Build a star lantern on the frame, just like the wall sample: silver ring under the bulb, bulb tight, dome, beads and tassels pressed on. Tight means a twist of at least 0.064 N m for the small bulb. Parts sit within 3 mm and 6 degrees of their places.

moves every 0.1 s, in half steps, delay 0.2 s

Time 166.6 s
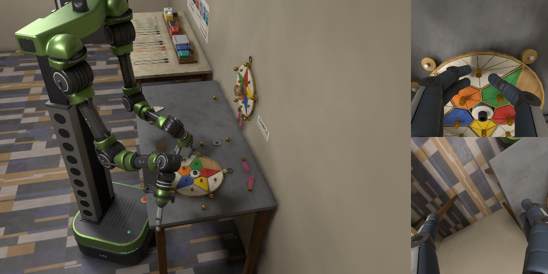C540 R469787463500600500522500598126t500425646i512574647m488574647e406764523 L483815582500600500593500538027t500523646i512479647m488478646e409770639

L483476617500476500500
L485492628500476500500
L485498628500474500500
L484498626500474500500
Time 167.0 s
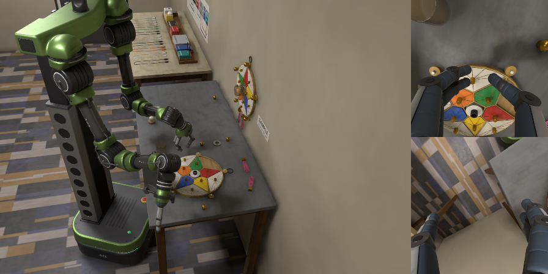C540 R469787463500600500522500598126t500425646i512574647m488574647e406764523 L480809599500600500587500549027t500523646i512479647m488478646e402771647

L486498622502474499500
L485498620503474501500
L485498620503474501500
L485498623502474499500
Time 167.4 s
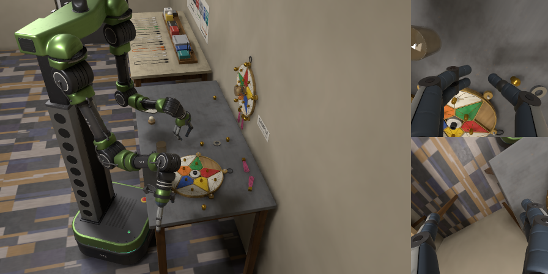C540 R469787463500600500522500598126t500425646i512574647m488574647e406764523 L478808618500600499580500560027t500523646i512479647m488478646e392771654

L484500626502476499500
L483502629502476499500
L483502629502474499500
L482502627502474499500
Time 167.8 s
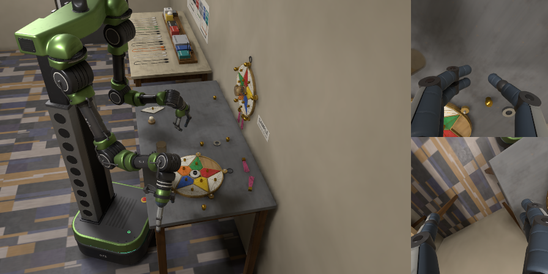C540 R469787463500600500522500598126t500425646i512574647m488574647e406764523 L476808639500600500570500572027t500523646i512479647m488478646e383770655

L485502623502474499500
L487500619502474499500
L487500619503474501500
L484502619503474501500
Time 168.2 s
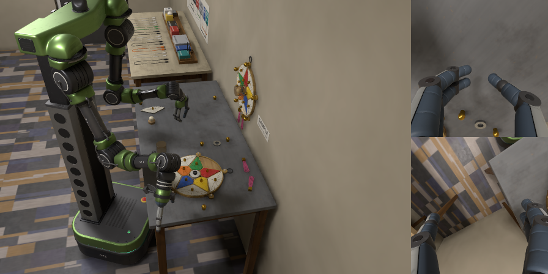C540 R469787463500600500522500598126t500425646i512574647m488574647e406764523 L473809663500600499556500583027t500523646i512479647m488478646e378769651

L485502623503476501500
L485500628502476499500
L483496629502474499500
L481494628502474499500
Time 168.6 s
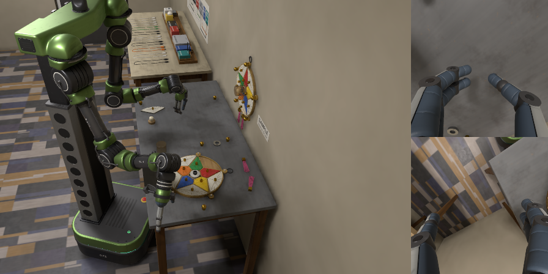C540 R469787463500600500522500598126t500425646i512574647m488574647e406764523 L471809681500600499545501590027t500523646i512479647m488478646e381770646

L478496627503474501500
L478496624503476501500
L481500621503476501500
L485500616502476499500
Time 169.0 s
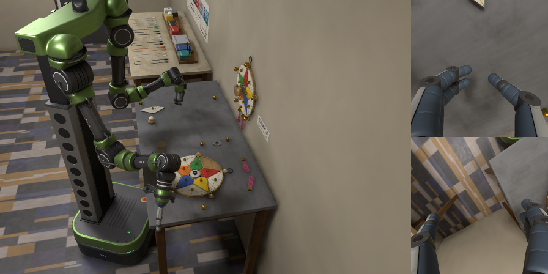C540 R469787463500600500522500598126t500425646i512574647m488574647e406764523 L467808703500600499530500595027t500523646i512479647m488478646e390771646

L491500606500478500500
L491498591501480502500
L493498574503486501500
L494498557503488501500
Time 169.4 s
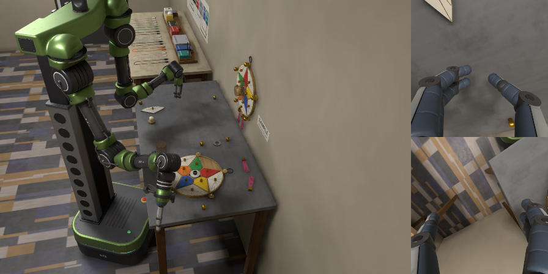C540 R469787463500600500522500598126t500425646i512574647m488574647e406764523 L465809722501600499517501599027t500523646i512479647m488478646e399772652

L496496540
L497496527500494500500
L498498520500496500500
L499498517500496500500
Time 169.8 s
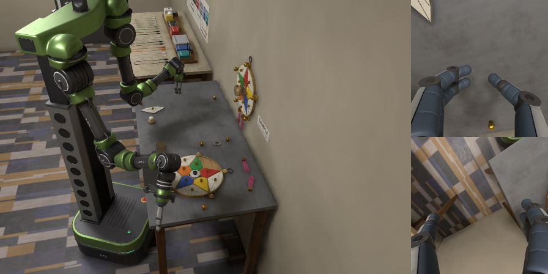C540 R469787463500600500522500598126t500425646i512574647m488574647e406764523 L464808733500600500510500600027t500523646i512479647m488478646e403771656

L498498513
hold
hold
hold
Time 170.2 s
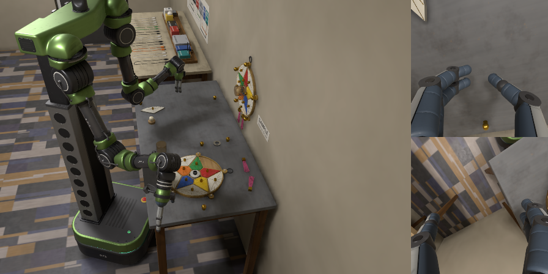C540 R469787463500600500522500598126t500425646i512574647m488574647e406764523 L464808735500600500508500600027t500523646i512479647m488478646e404771657

hold
hold
L497500499
L498500497
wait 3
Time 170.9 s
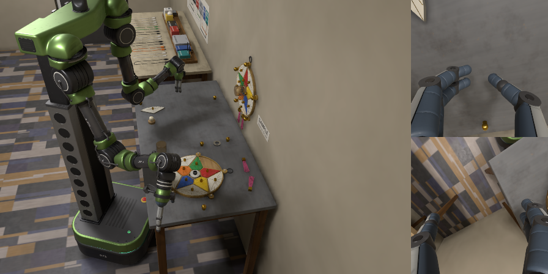C540 R469787463500600500522500598126t500425646i512574647m488574647e406764523 L464808735500600500508500600027t500523646i512479647m488478646e404771657

hold
B500493505
B501481513
B502466523
B503454531
